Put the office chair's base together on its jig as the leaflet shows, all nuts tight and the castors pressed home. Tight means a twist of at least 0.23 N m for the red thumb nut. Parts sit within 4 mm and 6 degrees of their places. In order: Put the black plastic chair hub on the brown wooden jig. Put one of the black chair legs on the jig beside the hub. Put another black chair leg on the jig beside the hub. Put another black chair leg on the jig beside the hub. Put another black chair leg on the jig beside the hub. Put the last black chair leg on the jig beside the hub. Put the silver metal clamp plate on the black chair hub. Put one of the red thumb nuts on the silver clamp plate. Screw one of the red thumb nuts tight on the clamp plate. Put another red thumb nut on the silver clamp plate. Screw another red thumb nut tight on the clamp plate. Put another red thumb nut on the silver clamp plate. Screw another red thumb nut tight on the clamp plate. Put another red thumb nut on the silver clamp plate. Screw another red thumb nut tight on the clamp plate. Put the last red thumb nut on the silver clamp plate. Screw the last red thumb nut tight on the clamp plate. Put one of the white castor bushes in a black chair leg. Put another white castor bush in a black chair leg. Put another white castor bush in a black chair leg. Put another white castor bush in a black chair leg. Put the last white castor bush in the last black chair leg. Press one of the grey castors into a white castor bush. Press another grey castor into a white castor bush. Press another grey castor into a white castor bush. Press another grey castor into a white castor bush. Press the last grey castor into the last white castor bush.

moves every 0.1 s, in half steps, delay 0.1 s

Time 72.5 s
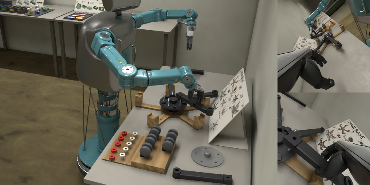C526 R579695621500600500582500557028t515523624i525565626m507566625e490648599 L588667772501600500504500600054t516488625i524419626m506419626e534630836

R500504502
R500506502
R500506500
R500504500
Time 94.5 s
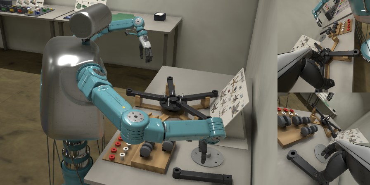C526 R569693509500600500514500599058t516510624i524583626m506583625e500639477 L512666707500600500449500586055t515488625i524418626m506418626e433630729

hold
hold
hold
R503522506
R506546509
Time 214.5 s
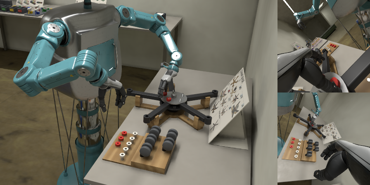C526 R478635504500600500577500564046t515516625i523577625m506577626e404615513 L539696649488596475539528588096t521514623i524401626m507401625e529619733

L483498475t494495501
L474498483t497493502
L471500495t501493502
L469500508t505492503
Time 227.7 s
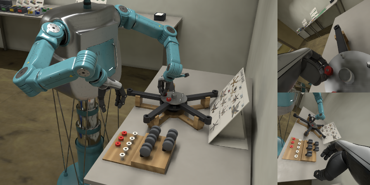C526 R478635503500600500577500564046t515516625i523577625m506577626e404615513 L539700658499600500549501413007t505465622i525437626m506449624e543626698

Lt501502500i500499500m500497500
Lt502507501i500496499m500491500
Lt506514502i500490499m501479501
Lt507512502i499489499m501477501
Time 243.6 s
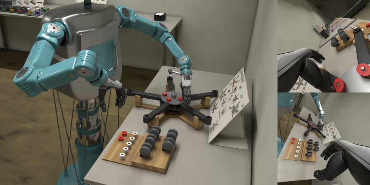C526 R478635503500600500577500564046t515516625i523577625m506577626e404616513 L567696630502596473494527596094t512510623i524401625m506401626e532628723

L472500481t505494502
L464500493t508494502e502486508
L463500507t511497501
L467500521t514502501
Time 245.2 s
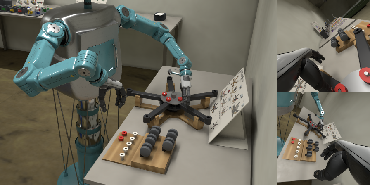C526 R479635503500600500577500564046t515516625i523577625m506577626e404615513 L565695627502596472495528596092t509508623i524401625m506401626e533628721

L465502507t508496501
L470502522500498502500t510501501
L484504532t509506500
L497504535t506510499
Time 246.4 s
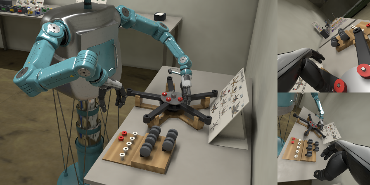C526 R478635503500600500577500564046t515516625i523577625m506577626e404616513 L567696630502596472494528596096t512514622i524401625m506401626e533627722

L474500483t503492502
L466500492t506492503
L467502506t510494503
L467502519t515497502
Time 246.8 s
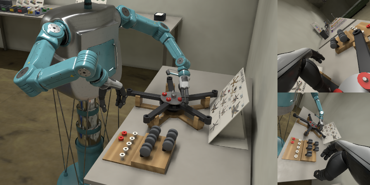C526 R479635503500600500577500564046t515516625i523577625m506577626e404616513 L563696626503596472495528596086t503502624i524401625m506401626e534627721

L480502532t516504501
L495504538t512508499
L513504534t505512498
L525504524t499511497
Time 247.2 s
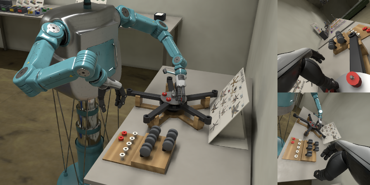C526 R478635503500600500577500564046t515516625i523577625m506577626e404616513 L559696631502596472494528596083t524499626i524401625m506401626e532626725

L532502508t496509498
L533500494t494506499
L527500483t493502500
L517500472t492496501
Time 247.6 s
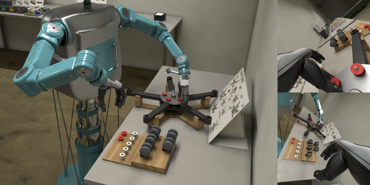C526 R478635503500600500577500564046t515516625i523577625m506577626e404616513 L565696633502596473494528596096t524515622i524401625m506401626e531627725

L500500469t491491502
L486500468t492487503
L473498479t498487503
L468498490t503489503e503488506
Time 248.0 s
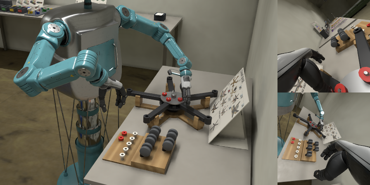C526 R479635503500600500577500564046t515516625i523577625m506577626e404616513 L565696627502596473494527596094t508510622i524401625m506401626e533628721

L467500508t507493502
L470502522t510498502
L482504532t510504501
L497506535t508509500
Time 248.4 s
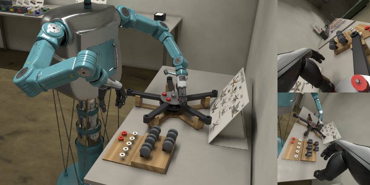C526 R478635503500600500577500564046t515516625i523577625m506577626e404616513 L560695628502596472495528596077t512493626i524401625m506401626e533626723

L512506532t505515498
L525504526t500518497
L535502512t494517496
L538502497t492513496
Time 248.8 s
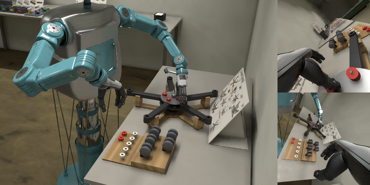C526 R478635503500600500577500564046t515516625i523577625m506577626e404616513 L562696633501596472494528596088t527504625i524401625m506401626e531626726

L531498482t490506498
L515498475t489499500
L506498480t490495501
L500500490t493492502
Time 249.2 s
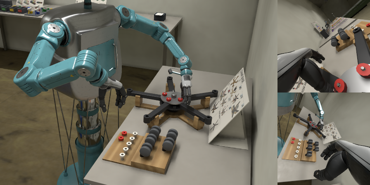C526 R479635503500600500577500564046t515516625i523577625m506577626e404616513 L567696630502596473494528596096t515516621i524401625m506401626e533628723

Lt498492502
Lt502494502
Lt504497501
Lt504498501
Lt504498501
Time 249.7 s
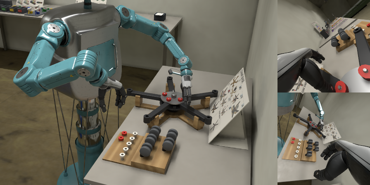C526 R478635503500600500577500564046t515516625i523577625m506577626e404616513 L567696629502596472494528596091t511507624i524401625m506401626e533628722

Lt504498501
L498502502t504498501
Lt505498500
Lt505499500
hold
L495500493t505500500
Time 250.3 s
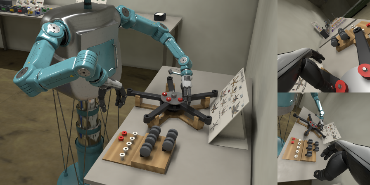C526 R478635503500600500577500564046t515516625i523577625m506577626e404616513 L567696630502596472494528596089t514505624i524401625m506401626e533628722

L486500482
L476500480t506499501
L467500486
L463502499t510499501
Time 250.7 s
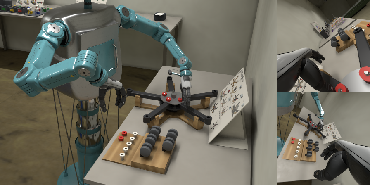C526 R479635503500600500577500564046t515516625i523577625m506577626e404616513 L566696627503596472495528596090t511506624i524401625m506401626e533628721

L464502513t513502501
L477502529t510506499
L492504534t505509498
L510502529t499506498
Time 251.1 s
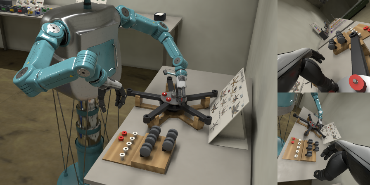C526 R478635503500600500577500564046t515516625i523577625m506577626e404616513 L559696629502596472494528596086t521502626i524401625m506401626e532626724

L520502521t496504499
L524500520t494500500
L524500520t492499500
L512494520t495497500i500505500m500504499
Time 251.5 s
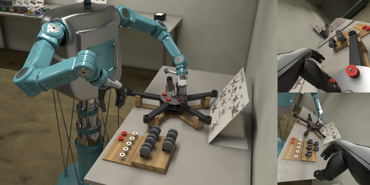C526 R478635503500600500577500564046t515516625i523577625m506577626e404616513 L562696634502596472494528596092t520508624i524401625m506401626e531626727

L496482519t498494501i500503501m500502500
L487478517504500501500t500489502i500505501m500504500e503466516
L491484516515500501500t500495500i500505500m500504500
L499494515521500502500t500493499i500510499m500509500
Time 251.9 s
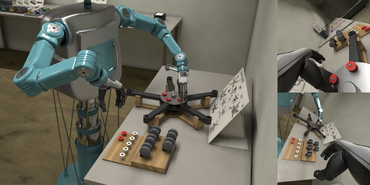C526 R478635503500600500577500564046t515516625i523577625m506577626e404615513 L562694638502596473494527596082t515502625i524404626m506404625e530622729

L498504513525500501500t500493499i500509499m500512500
L498510513527500501500t500490500i500511500m500512500
L500514510525500501500t500488500i500513500m500512500
L499516504519500502500t500489500i500511500m500511500
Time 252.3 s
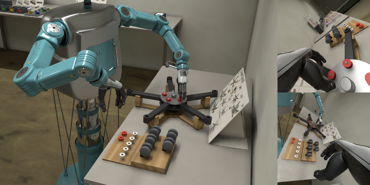C526 R478635503500600500577500564046t515516625i523577625m506577626e404615513 L562694642501599488494512599064t515493624i524415625m506415625e533618728

L500520498511500502500t500490500i500505500m500505500
L499522496506500501500t500498500i500503500m500504500
L500524498t500497500
L500518500i500502500m500502500
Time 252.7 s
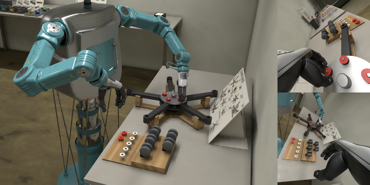C526 R478635503500600500577500564046t515516625i523577625m506577626e404615513 L562698643500600500493500600039t515481625i524427625m506426625e534620725

Lt500492499i500504500m500504499
Lt500499500i500499500m501500500
L500500498i500499500m500499500
hold
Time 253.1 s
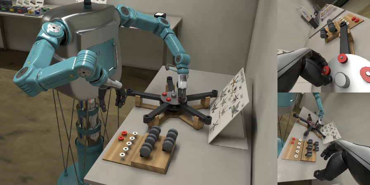C526 R478635503500600500577500564046t515516625i523577625m506577626e404615513 L562700643500600500493500600032t516476624i524430625m506429625e534621724

Lm500499500
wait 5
L502500500
hold
hold
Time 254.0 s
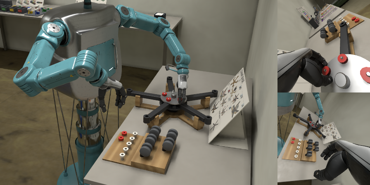C526 R478635503500600500577500564046t515516625i523577625m506577626e404615513 L562700642500600500493500600036t515478625i524428625m506428625e534621724

hold
L500498498500480500500
L499496496500464500500
L499496496500472498500
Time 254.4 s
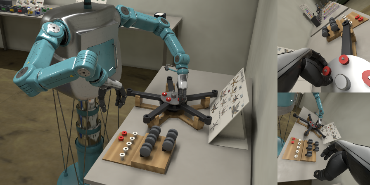C526 R478635503500600500577500564046t515516625i523577625m506577626e404615513 L562700642500600500484500599036t515478625i524428625m506428625e534621724

hold
hold
hold
hold
L500502502500500502500
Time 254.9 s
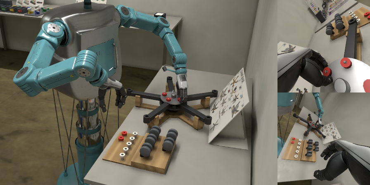C526 R478635503500600500577500564046t515516625i523577625m506577626e404615513 L562700642501600500476500597036t515478625i524428625m506428625e534621725

Lt500497500i500503500m500503500
L500500502t500495500i500505500m500505500
Lt500495500i500505500
Lt500495500i500505500m500505500
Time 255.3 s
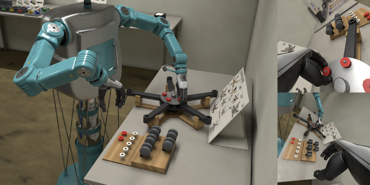C526 R478635503500600500577500564046t515516625i523577625m506577626e404615513 L562700642500600500476500597031t515476625i524431625m506430625e534621725

Lt499500500i500505500m500505500
Lt500501500i500505500m500505500
Li500505500m500505500
Li500500499m500505500
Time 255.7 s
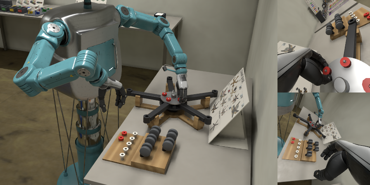C526 R478635503500600500577500564046t515516625i523577625m506577626e404615513 L562700642500600500476500597024t515475625i524436626m506436625e534621726

L500502500500504500500t500493499i500503499m500502499
L498502502500526500500t501482495i499508498m499505497
L498502502500548500500t502477493i498510497m499508496
L500500500500562500500t501480494i498510497
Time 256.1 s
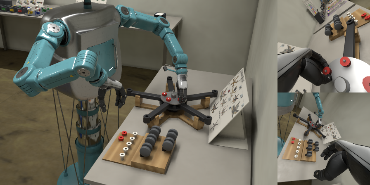C526 R478635503500600500577500564046t515516625i523577625m506577626e404615513 L562700642500600500483500599020t516473624i524438625m506438625e534620725

L498500498500570500500t501478493i498512496m500511495
L497500496498574500500t501476492i498514496m500512495
L497500496498574500500t501473490i497515495m500513494
L498500498500572500500t502472490
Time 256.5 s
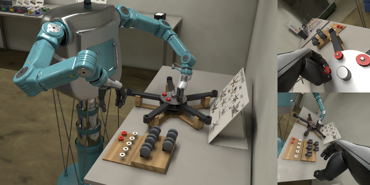C526 R478635503500600500577500564046t515516625i523577625m506577626e404615513 L562700642500600500525500597019t516472624i524438625m506438625e537624718

L498500498500572498500
L498500498500552498500
L498500498502524500500
L498500498502506500500
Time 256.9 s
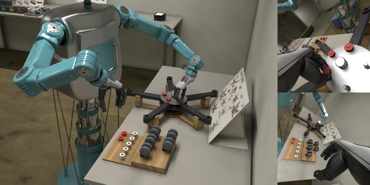C526 R478635503500600500577500564046t515516625i523577625m506577626e404615513 L561700642499600499571501570019t516473624i523439625m507439625e540627708

hold
hold
L498500498500516500500
L498500500500538498500
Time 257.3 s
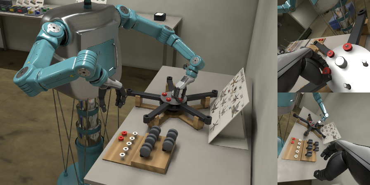C526 R478635503500600500577500564046t515516625i523577625m506577626e404615513 L561700642499600500573501568019t516473624i523439625m507439625e540627707

L498498500500554498500e515498452
L498498500502556500500
L498498500502540500500
L498498498500518500500
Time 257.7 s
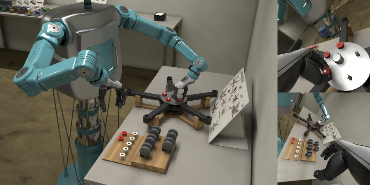C526 R479635503500600500577500564046t515516625i523577625m506577626e404615513 L561700642499600499591501541019t516473624i523439625m507439625e543628698

L498498500500506498500
Lt500471489i499513495
hold
hold
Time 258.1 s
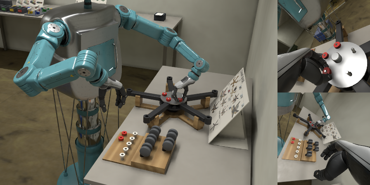C526 R479635503500600500577500564046t515516625i523577625m506577626e404615513 L561700642499600499594501533018t516473624i523440625m506439625e543628696

L498498500502516500500
L498498500502540500500
L498498500500554500500
L498500500500556498500
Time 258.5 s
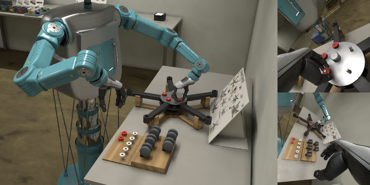C526 R479635503500600500577500564046t515516625i523577625m506577626e404615513 L561700642499600500598501520018t516473624i525440625m507439625e543628693

L498500500502542498500
hold
hold
hold
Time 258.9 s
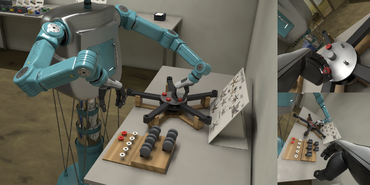C526 R478635503500600500577500564046t515516625i523577625m506577626e404615513 L561700642499600500600501492018t518473624i525440625m506440624e544628686

L496500503500540498500
L496500503500572498500e507490462
L496500501502558500500
Lt495471489m499509496
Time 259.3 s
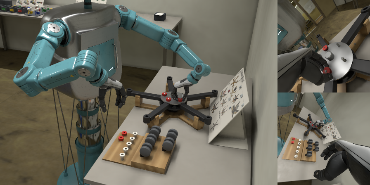C526 R479635503500600500577500564046t515516625i523577625m506577626e404615513 L561700642500600499595500468018t519473625i525440625m506441624e544627682

L498498502
hold
L498500502500506500500t492471489
L498500502500530498500
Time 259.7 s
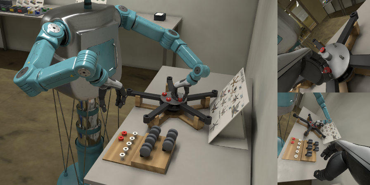C526 R479635503500600500577500564046t515516625i523577625m506577626e404615513 L561700642499600500591501459017t521473624i524440625m505441624e544626681

L498500502500550498500
L498500502502540500500t491471489
hold
hold
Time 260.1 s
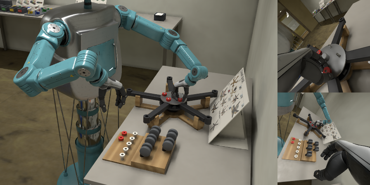C526 R479635503500600500577500564046t515516625i523577625m506577626e404615513 L561700642499600500579500439018t521473624i524439625m505441624e544626679

L498500502500502498500t490471488
hold
Lt489471488
L499500504502506498500
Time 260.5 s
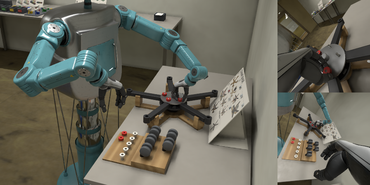C526 R479635503500600500577500564046t515516625i523577625m506577626e404615513 L561700642499600499578500438017t516472624i525439625m505442624e544626678

L499500506500528498500t500473491m501507497
L501498506500550498500
L501498506502540498500t502473490
hold
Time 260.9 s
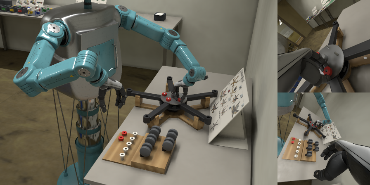C526 R478635503500600500577500564046t515516625i523577625m506577626e404615513 L561700642499600499566500425017t511472624i525438625m506442624e545626678

Lt507475491i496519493m499507497
Lt509477492m499506498
Lt508483495i497514496m500504499
L507500505t503494499i499504499m500501500
L509500506t500500499i500499500m501498500
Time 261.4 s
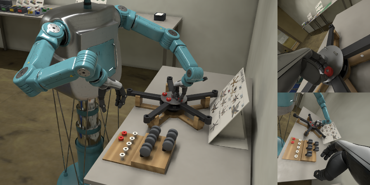C526 R478635503500600500577500564046t515516625i523577625m506577626e404615513 L560700642499600500561500421009t505467622i524440626m506446623e545625678

Lt500500499i501498499m500498499
L507502505500500498500t500501499i501498499m500497499
Lt501501500i500497500m500497500
L507500503t503505501i500494500m500492501
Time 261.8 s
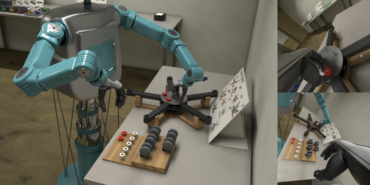C526 R478635503500600500577500564046t515516625i523577625m506577626e404615513 L561700643498600499560501420015t504469622i525437625m506443623e545625678

Lt508511502i499491500m500485501
Lt512512502m500483501
Lt512509501m500491501
L500504502502490498500t504501501m500496502
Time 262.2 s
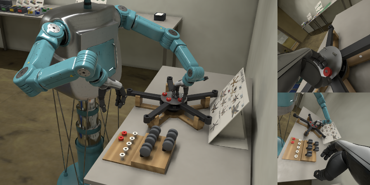C526 R478635503500600500577500564046t515516625i523577625m506577626e404615513 L561699643499600500561500420037t513480624i524428625m506429624e545625678

L504508501500452498500t500497500
L508510500499414496500m500501501
L506508499499396496500e500506533
L502506498500392498500e499504549
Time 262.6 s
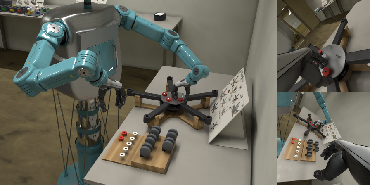C526 R478635503500600500577500564046t515516625i523577625m506577626e404616513 L562700643500600501588500452037t515479624i524428625m506427626e544626679

L502500500498392498500
L500498500498392498500
L500500500498392498500
L502500500498392500500e480496599
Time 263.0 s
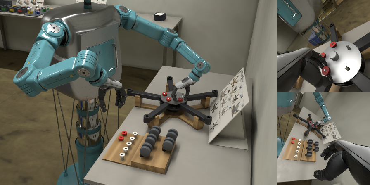C526 R478635503500600500577500564046t515516625i523577625m506577626e404616513 L562700643501600501596499528036t515479624i524428625m506428626e544628692

L502498498498390500500
L501498496496400501500
L499498496496440501500
L500498498
